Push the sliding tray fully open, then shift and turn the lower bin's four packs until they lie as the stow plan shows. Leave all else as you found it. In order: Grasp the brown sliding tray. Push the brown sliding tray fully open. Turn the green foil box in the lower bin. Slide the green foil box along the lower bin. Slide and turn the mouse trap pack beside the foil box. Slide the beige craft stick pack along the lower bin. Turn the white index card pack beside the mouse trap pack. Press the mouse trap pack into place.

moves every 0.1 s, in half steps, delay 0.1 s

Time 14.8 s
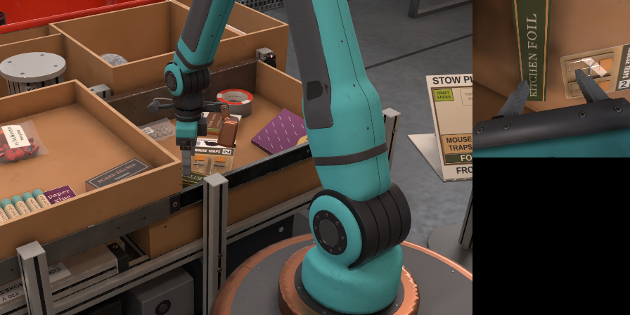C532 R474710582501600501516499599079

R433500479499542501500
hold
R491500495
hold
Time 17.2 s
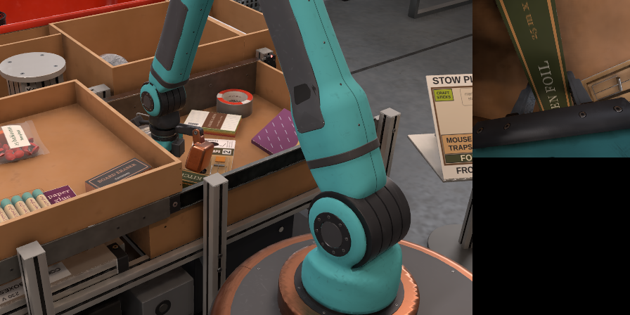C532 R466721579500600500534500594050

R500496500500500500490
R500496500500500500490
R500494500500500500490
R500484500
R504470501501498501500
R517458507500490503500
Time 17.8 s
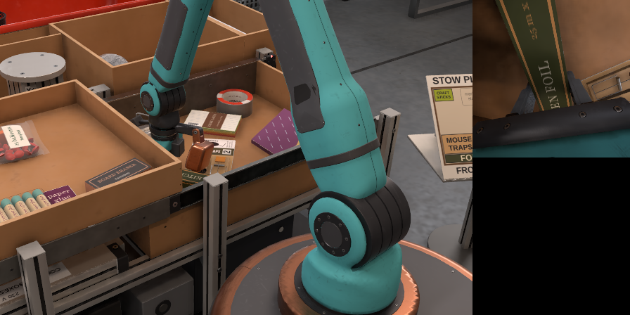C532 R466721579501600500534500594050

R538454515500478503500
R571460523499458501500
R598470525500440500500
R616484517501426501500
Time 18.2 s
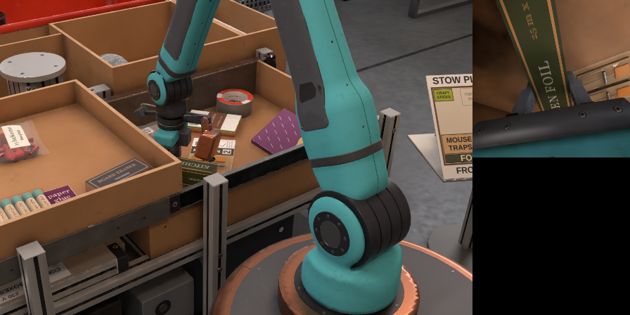C532 R471715581500600499522501597050

R616494501501418501500
R596502467503414500500
R569506440501414499500
R540512431501424499500
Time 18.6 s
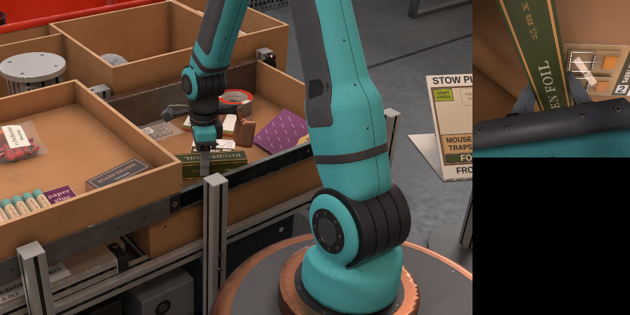C532 R490713582499600499476501597050

R520516441500442500500
R508512461500466500500
R502506480500484503500
hold
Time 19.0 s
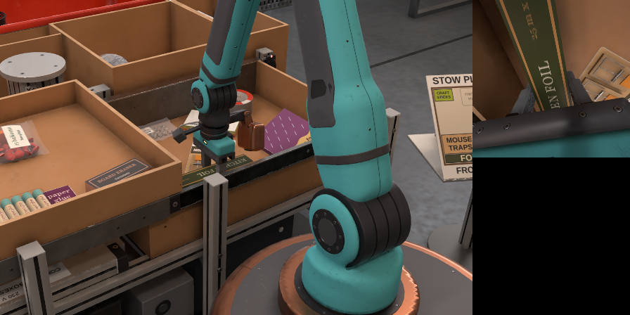C532 R495716572501600500441500581050

R501496499
hold
hold
R500508497
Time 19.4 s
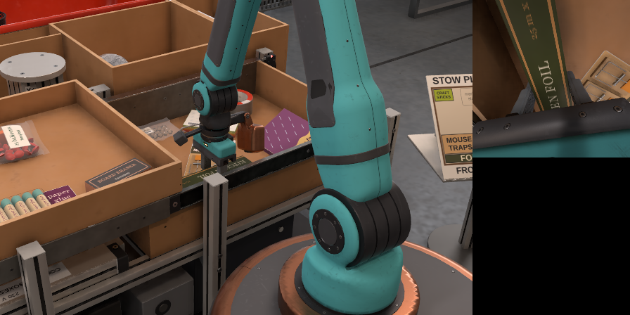C532 R495716571500600500440500580050

R500520494
R498524493
R500520494
R500510494
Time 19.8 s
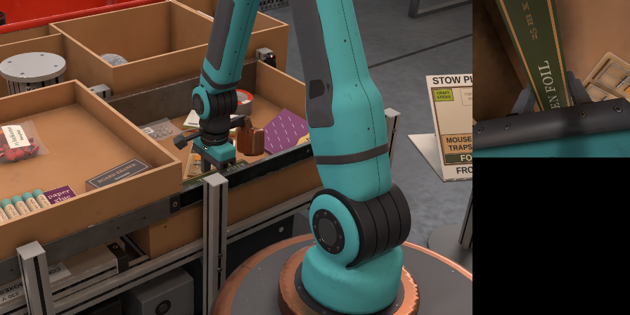C532 R495719571500600500440500580050

R500506497500500500520
hold
R500498500
hold
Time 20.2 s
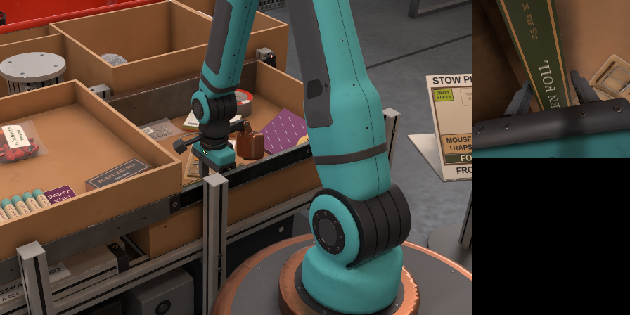C532 R495721570500600500440500580070

R500492500
R500466500
R497436500
R484414510
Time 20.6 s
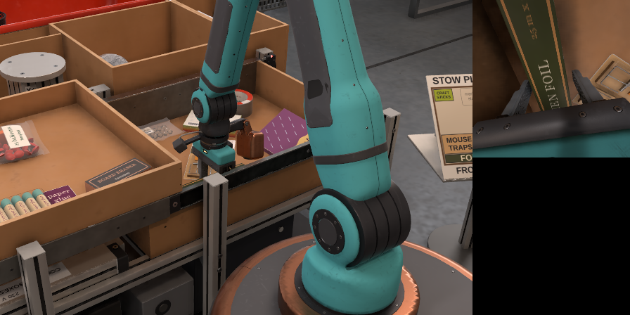C532 R495719571500600500440500580070

R465412522
R432436544500498500500
R409468558
R413506556499496499500
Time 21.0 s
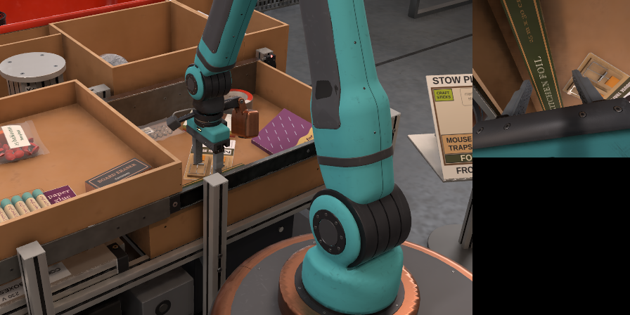C532 R490706574500600500440500580070

R433534542
R463552524
R485560505
R506554484
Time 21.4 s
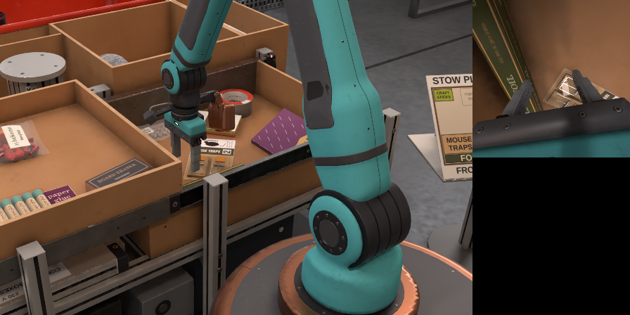C532 R477711582501600499439501579070

R519540466
R528522453
R532508448
R530502451
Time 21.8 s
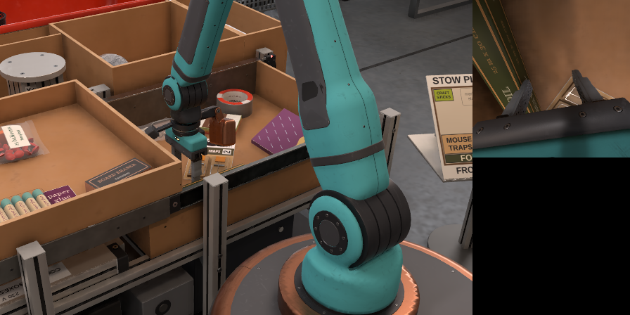C532 R479718578500600500439501579070

R523500462
R516500476
hold
R504498496
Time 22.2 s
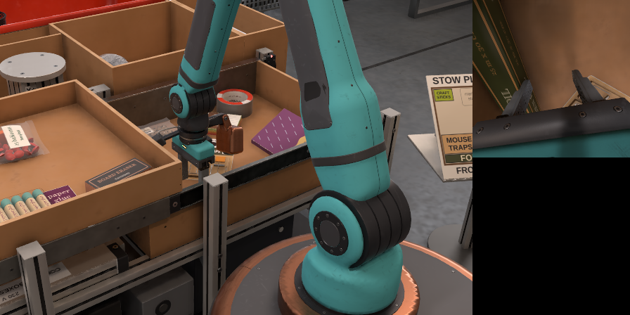C532 R483718571500600500439500579069

R504498496500498500500
hold
hold
hold
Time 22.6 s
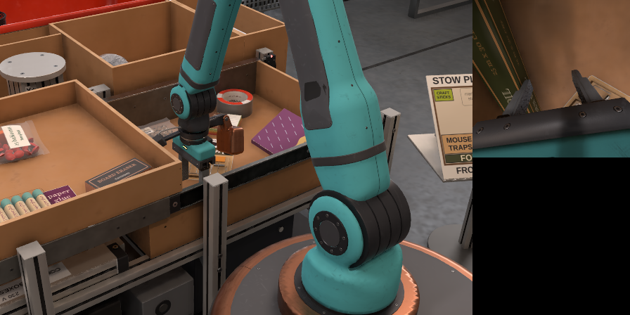C532 R483718571500600501438499579068

R497494503
R497490513
R509490535
R528492559500500500488
R549498586
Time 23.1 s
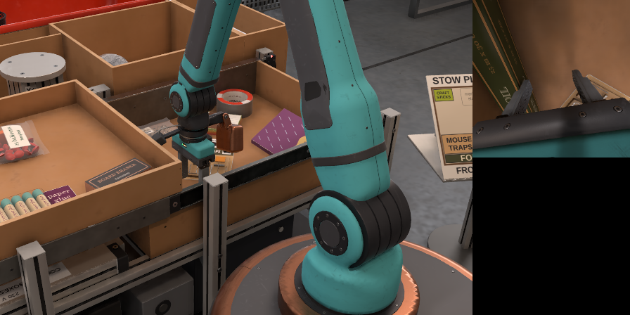C532 R484717574500600500438500578070

R563500604
R571500613
R575500617500500500482
R578500617
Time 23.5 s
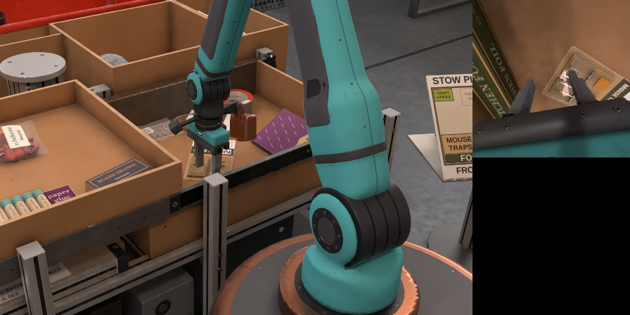C532 R492718589500600500438500579058

R575502614
R566500601
R553500582
R534498552
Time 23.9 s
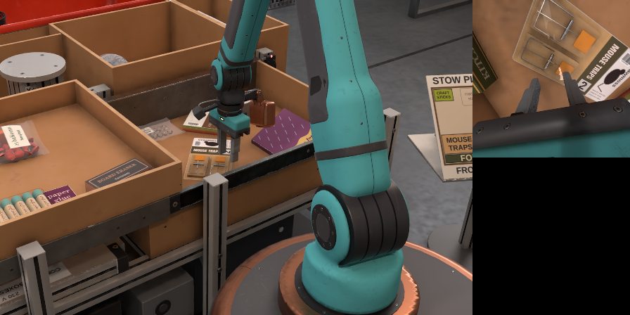C532 R505718608499600499438500579040

hold
hold
R501498501
hold
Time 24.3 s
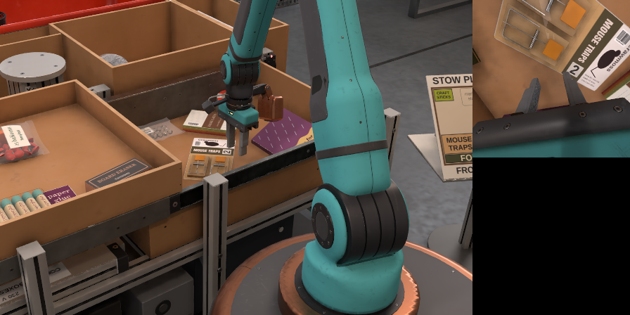C532 R509718615499600500438500579040

hold
R500518500
R499536501500498500500
R499536501
R499520499500496500500
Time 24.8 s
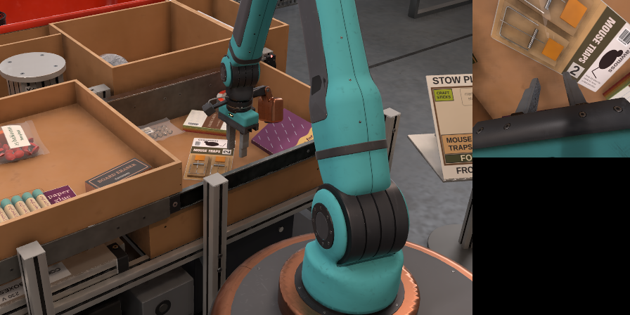C532 R509721615500600500438500578040

R494502476501486499500
R487498454501472499500
R481498437500460500500
R476498431500456500500
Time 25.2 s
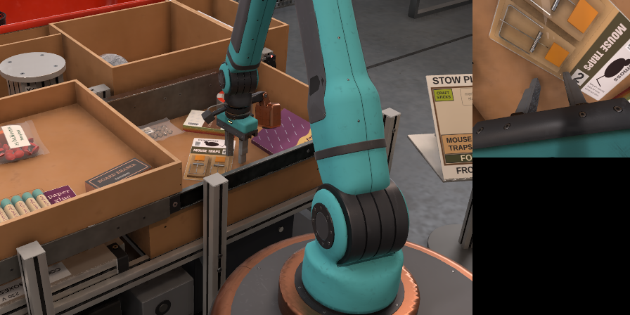C532 R509724612500600500432500574040

R474498429500454500500
R472498430500454500500
R470498428500452500500
R469496430499452501500
